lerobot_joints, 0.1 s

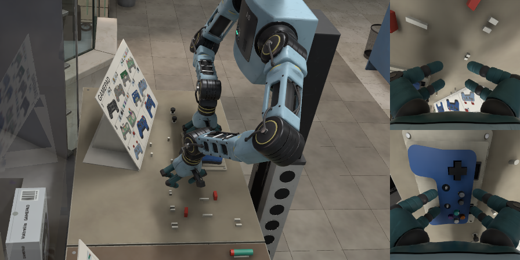R joints 21 20 -86 112 22 -93 86, 195 1 42, 0 0 -100, 100 1 0, 56, tips 19 -35 118, 19 36 119, -19 36 119, -19 -35 118. L joints 34 72 -87 122 46 -42 -96, 294 208 48, 12 -29 -95, 93 37 0, 35, tips 19 26 110, 19 -26 110, -19 -26 110, -19 26 110. Torso joints 891. Base. Camera 520 1326 1069, -18 -79 -58, -98 13 12
{"right_j1.pos": 20.7, "right_j2.pos": 20.4, "right_j3.pos": -85.6, "right_j4.pos": 112.3, "right_j5.pos": 22.2, "right_j6.pos": -92.9, "right_j7.pos": 86.1, "right_grip.pos": 50, "right_thumb_x.pos": 18.6, "right_thumb_y.pos": -35.4, "right_thumb_z.pos": 118.0, "right_index_x.pos": 18.6, "right_index_y.pos": 36.3, "right_index_z.pos": 118.7, "right_middle_x.pos": -18.6, "right_middle_y.pos": 36.2, "right_middle_z.pos": 118.6, "right_ring_x.pos": -18.6, "right_ring_y.pos": -35.4, "right_ring_z.pos": 118.2, "left_j1.pos": 34.1, "left_j2.pos": 71.9, "left_j3.pos": -87.0, "left_j4.pos": 122.4, "left_j5.pos": 46.3, "left_j6.pos": -41.8, "left_j7.pos": -96.5, "left_grip.pos": 32, "left_thumb_x.pos": 18.6, "left_thumb_y.pos": 25.9, "left_thumb_z.pos": 110.2, "left_index_x.pos": 18.6, "left_index_y.pos": -25.8, "left_index_z.pos": 110.1, "left_middle_x.pos": -18.6, "left_middle_y.pos": -25.5, "left_middle_z.pos": 110.2, "left_ring_x.pos": -18.6, "left_ring_y.pos": 25.6, "left_ring_z.pos": 110.0, "t1.pos": 891.4, "forward.pos": 0.0, "left.pos": 0.0, "turn_left.pos": 0.0}

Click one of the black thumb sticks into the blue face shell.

{"right_j1.pos": 22.2, "right_j2.pos": 23.9, "right_j3.pos": -85.3, "right_j4.pos": 115.1, "right_j5.pos": 23.9, "right_j6.pos": -94.0, "right_j7.pos": 82.7, "right_grip.pos": 50, "right_thumb_x.pos": 18.6, "right_thumb_y.pos": -35.4, "right_thumb_z.pos": 118.0, "right_index_x.pos": 18.6, "right_index_y.pos": 36.9, "right_index_z.pos": 119.1, "right_middle_x.pos": -18.6, "right_middle_y.pos": 36.7, "right_middle_z.pos": 119.0, "right_ring_x.pos": -18.6, "right_ring_y.pos": -35.5, "right_ring_z.pos": 118.3, "left_j1.pos": 31.5, "left_j2.pos": 74.2, "left_j3.pos": -85.4, "left_j4.pos": 122.2, "left_j5.pos": 41.7, "left_j6.pos": -41.2, "left_j7.pos": -84.3, "left_grip.pos": 32, "left_thumb_x.pos": 18.6, "left_thumb_y.pos": 26.3, "left_thumb_z.pos": 110.2, "left_index_x.pos": 18.6, "left_index_y.pos": -25.9, "left_index_z.pos": 109.9, "left_middle_x.pos": -18.6, "left_middle_y.pos": -25.7, "left_middle_z.pos": 110.0, "left_ring_x.pos": -18.6, "left_ring_y.pos": 25.7, "left_ring_z.pos": 109.8, "t1.pos": 891.5, "forward.pos": 0.0, "left.pos": 0.0, "turn_left.pos": 0.0}
